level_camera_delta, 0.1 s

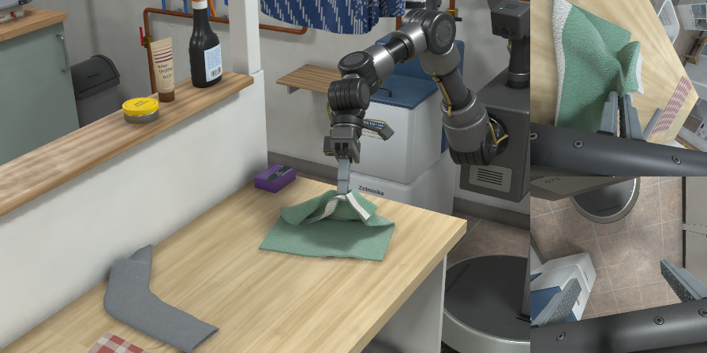R 425 673 2234, 0 100 0, -57 0 -82, 110. L 128 775 1487, -12 75 -65, -21 -65 -73, 5. Camera 879, -2 44 90, 100 4 0

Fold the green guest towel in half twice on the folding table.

R500500500 L499499498494504507495
